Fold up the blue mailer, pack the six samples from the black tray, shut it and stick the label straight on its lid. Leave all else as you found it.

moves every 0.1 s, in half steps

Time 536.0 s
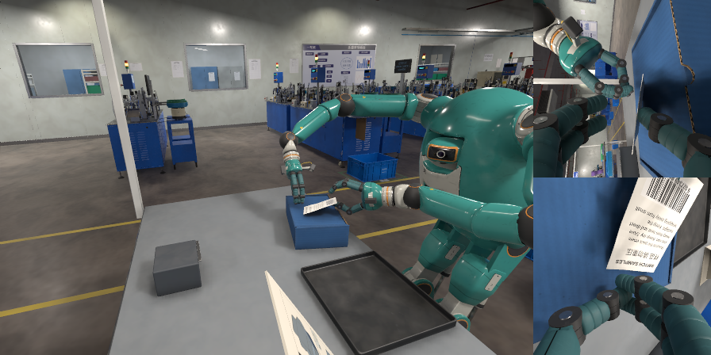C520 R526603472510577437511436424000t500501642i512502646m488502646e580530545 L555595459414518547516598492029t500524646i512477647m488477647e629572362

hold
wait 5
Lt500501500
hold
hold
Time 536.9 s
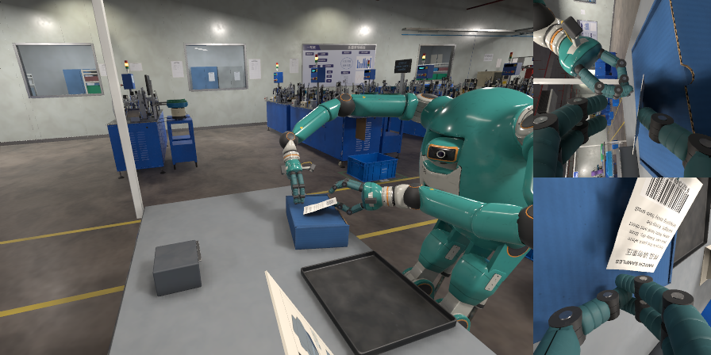C520 R526603472510577437511436424000t500501642i512502646m488502646e580530545 L555595459414518547516598492030t500525646i512477647m488477647e629572362

hold
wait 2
Lt500499500
hold
hold
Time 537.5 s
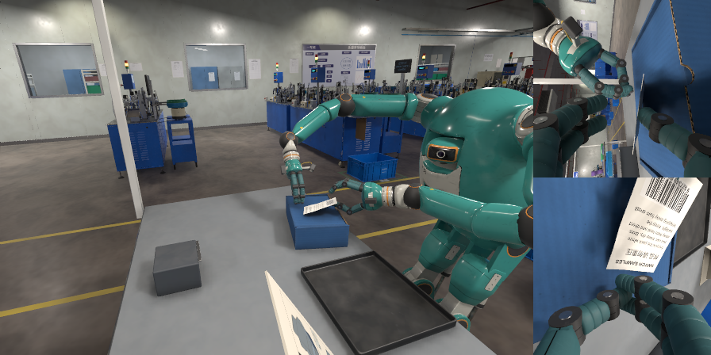C520 R526603472510577437511436424000t500501642i512502646m488502646e580530545 L555595459414518547516598492030t500524646i512477647m488477647e629572362

hold
hold
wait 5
L500498500
R498496504500504500500 L500496500
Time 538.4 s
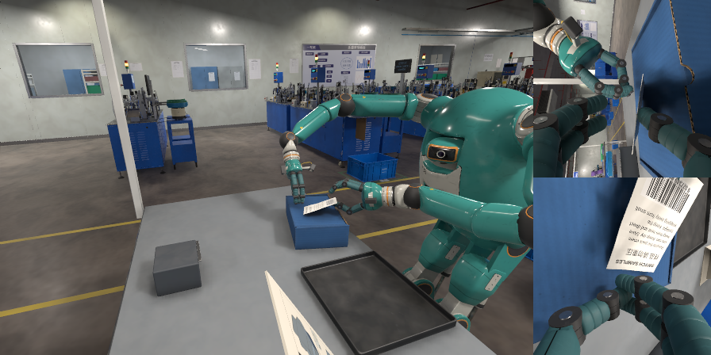C520 R526603472510577437511436424000t500501642i512502646m488502646e580530545 L555595459414518547516598492029t500524646i512477647m488477647e629571362

R499492508500506500500 L498492501
R497492510500506500500 L498490501
R499494508500506500500 L500492500
R499494508500506500500 L499492498
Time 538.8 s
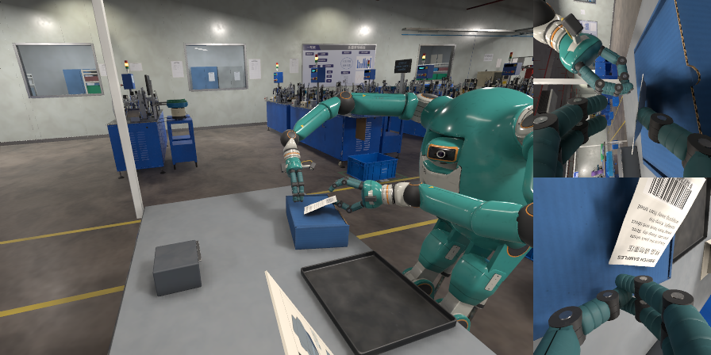C520 R525602474507577436508436424000t500501642i512502646m488502646e580528548 L555594459414518547516598491029t500524646i512477647m488477647e629571362

R499492508500506500500 L497492500
R499492508500506500500 L498492501
R499492508500506500500 L500494500
R497492510500506500500 L500494500t500501500
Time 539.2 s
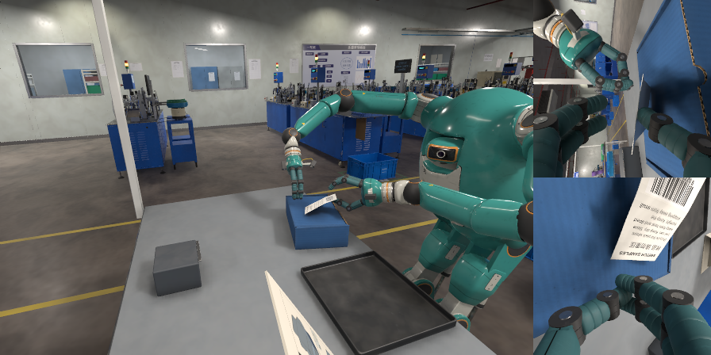C520 R525600476504577436504436423000t500501642i512502646m488502646e581526550 L554592459414518547516598492029t500524646i512477647m488477647e628569362

R499492508500506500500 L499494498
R499492508500506500500 L497494500
R497492510500506500500 L497494500500498500500
R499494508500504500500 L498494501t500500499
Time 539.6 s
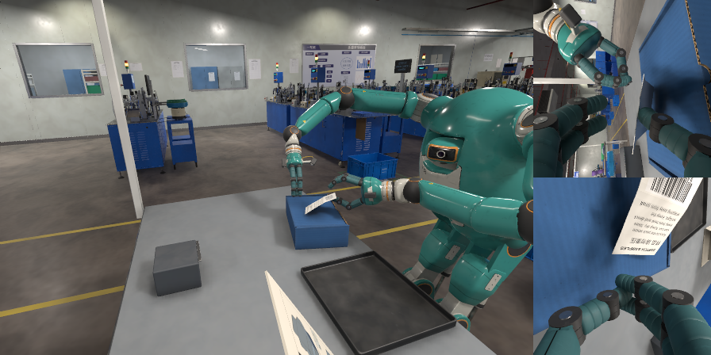C520 R525598478501577436501436423000t500501642i512502646m488502646e581523553 L554591459413518547516598492030t500525646i512477647m488477647e628569362

R498492507500504500500 L498494501
R498492507 L498494501503500500500
R499492508500502500500 L498494501503498500500
R500494510500502500500 L498496504
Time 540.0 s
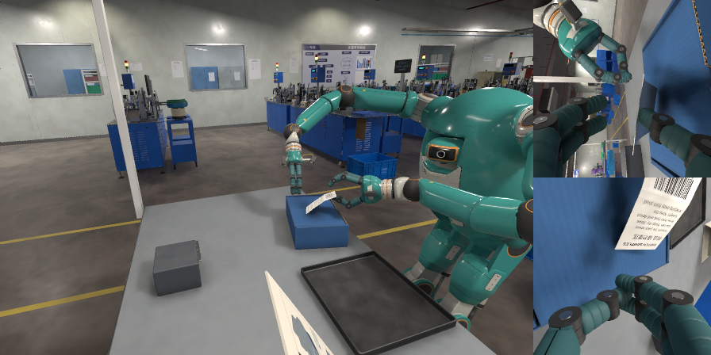C520 R524597479500577436499436423000t500501642i512502646m488502646e582522554 L554589459413517546516598493030t500525645i512477647m488477647e627569362

R497492510500502500500 L498494504500498500500t500499501
R499494508500502500500 L497494502
R499494508500502500500 L497494502502498499500
R499492508 L497494502
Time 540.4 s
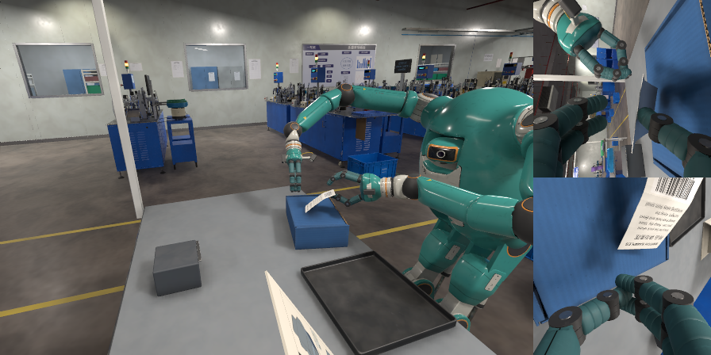C520 R524595481498577436498436423000t500501642i512502646m488502646e583521556 L553588460412517545516598494029t500524646i512477647m488477647e626569363

R500492510 L498496504501498502500
R500492510 L498496504501498502500
R500494510 L498498501
R499494508 L497496502502498499500
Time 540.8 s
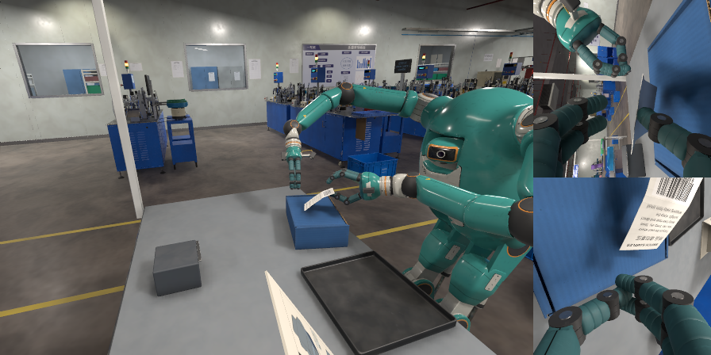C520 R524593483498577436498436423000t500501642i512502646m488502646e583519558 L553587461412517544516599495029t500524646i512477647m488477647e626569364

R499494508 L497498502
R500492510 L497496502
R500492510 L497496502501498502500
R500494510 L498496504
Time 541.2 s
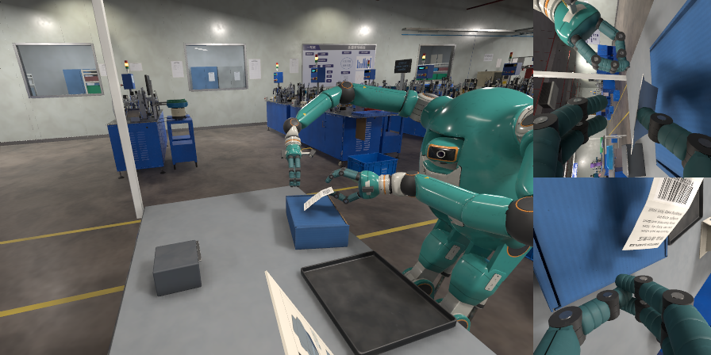C520 R524592485498577436498436423000t500501642i512502646m488502646e584518559 L552586461411516543516599496029t500524646i512477647m488477647e625570365

R499494508 L496500505502496499500t500501500
R500494507 L495498506502496499500e490500510
R502494509 L495498506503496500500e490502510
R500496507 L494498509503496500500
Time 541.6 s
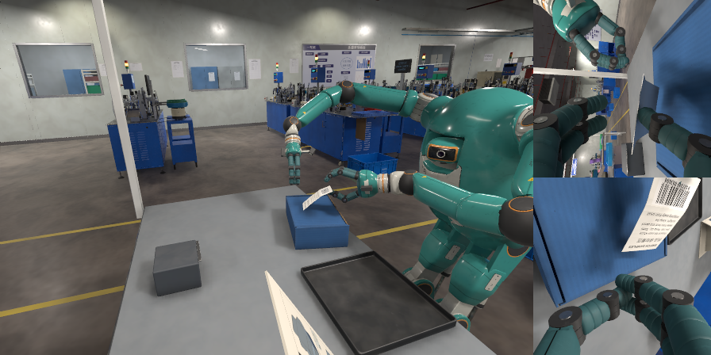C520 R524590487498577436498436423000t500501642i512502646m488502646e584518560 L551586462410516541516599498030t500524646i512477647m488477647e623570367

L494500509503496500500
L494498509503496500500
L496500511503496500500
L494500512503496500500
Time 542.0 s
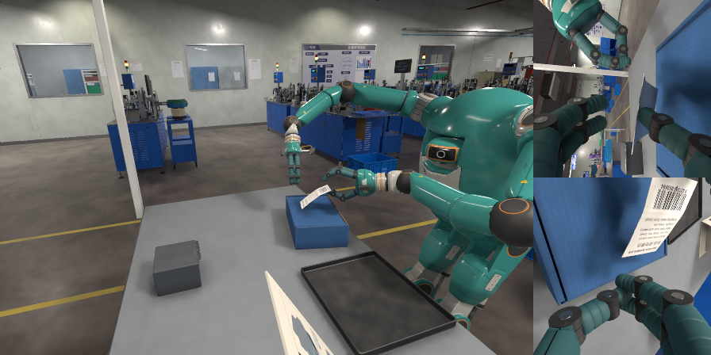C520 R524590488498577436498436423000t500501642i512502646m488502646e584518561 L550586465409515539516599500030t500525646i512477647m488477647e621573370

L493500510502496499500t500499500
L494500509502496499500
L496500511503496500500
L496500511503496500500
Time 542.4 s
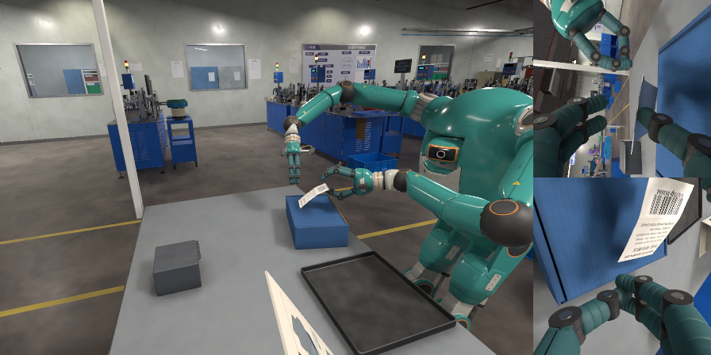C520 R524590488498577436498436423000t500501642i512502646m488502646e584518560 L549586467408514536516599502029t500524646i512477647m488477647e620575373

L496500511503496500500
L496500511503496500500
L496500511503496500500
L496500511503496500500
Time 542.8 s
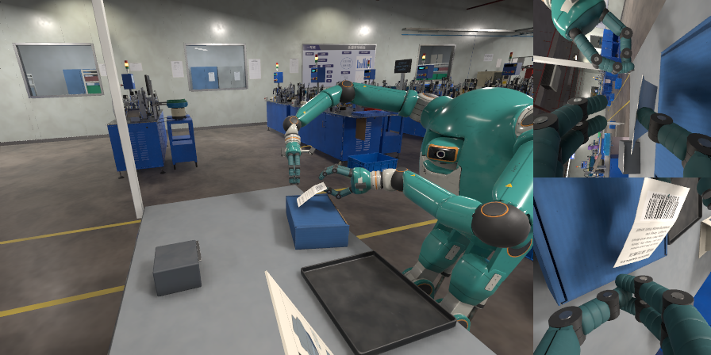C520 R524590488498577436498436423000t500501642i512502646m488502646e584518560 L547586469407514534516599505029t500524646i512477647m488477647e619577376

L496504511
L496508508502498499500t500501500
L497508510502496499500
L497506510e494504512
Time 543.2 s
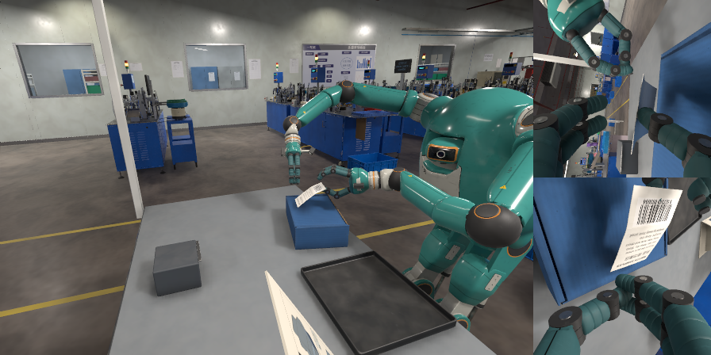C520 R524590488498577436498436423000t500501642i512502646m488502646e584518560 L547587471406513532516598507030t500524646i512477647m488477647e618580380

L498506507e494500509
Le498502504
hold
hold
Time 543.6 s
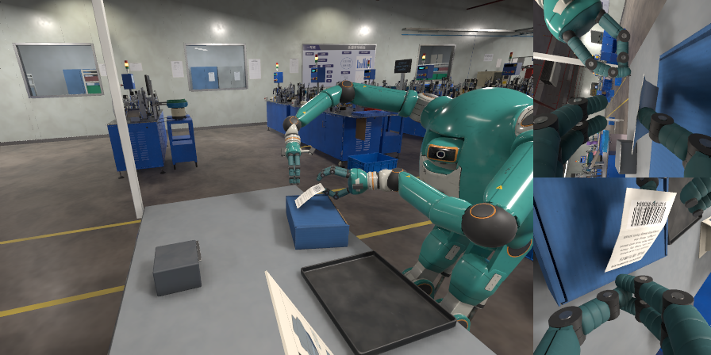C520 R524591488498577436498436423000t500501642i512502646m488502646e584518561 L546588472406514531516598507030t500525646i512477647m488477647e617580381

R500498500
Lt500499499
hold
hold
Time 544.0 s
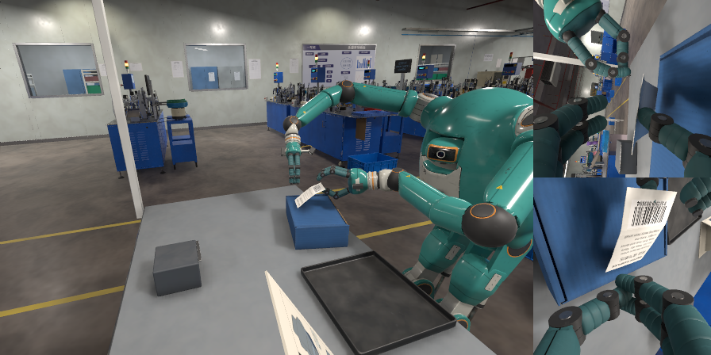C520 R524590488498577436498436423000t500501642i512502646m488502646e584518561 L546588472406513531516598507029t500524645i512477647m488477647e617580381

hold
hold
Lt500500501
hold
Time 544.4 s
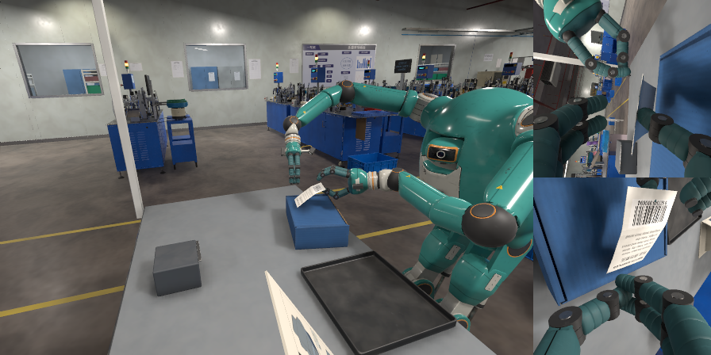C520 R524590488498577436498436423000t500501642i512502646m488502646e584518561 L546588472406513531516598507029t500524645i512477647m488477647e617580381

Lt500501501
hold
hold
hold
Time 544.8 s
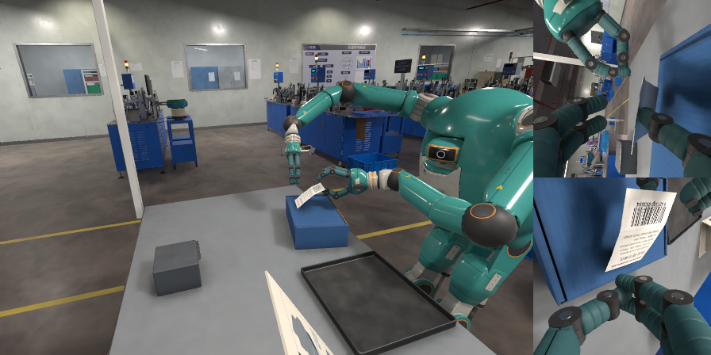C520 R524590488498577436498436423000t500501642i512502646m488502646e584518561 L546588472406513531516598507030t500524646i512477647m488477647e617580381

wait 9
Lt500500499
hold
Lt500499499
hold
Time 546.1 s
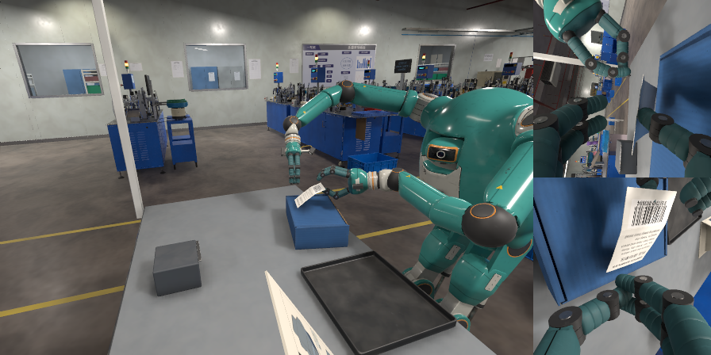C520 R524590488498577436498436423000t500501642i512502646m488502646e584518561 L546588472406513531516598507030t500524645i512477647m488477647e617580381

hold
Lt500500501
hold
hold
